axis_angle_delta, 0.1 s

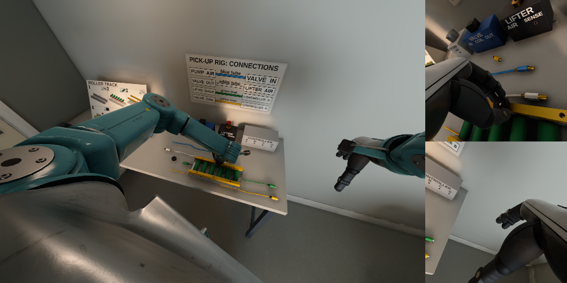R 458 -114 346, 0 0 -100, 100 0 0, 96, tips 15 -12 123, 21 106 124, 4 106 125. L 466 264 69, 0 0 -100, -47 -88 0, 19, tips 15 -30 124, 24 -63 125, 7 -65 125. Base. Head 35 47. Camera 102 46 667, 56 39 -73, 57 -82 0

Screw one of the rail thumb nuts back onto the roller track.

right position: 0.0 0.0 0.0
left position: 0.1 0.0 0.1; rotation: 0.00 0.00 -1.00 22.7; gripper: 0.5; thumb: 0.2 -1.8 -0.6; index: -0.1 0.9 -0.3; middle: 0.0 0.9 -0.3
base: 0.0 0.0 0.0
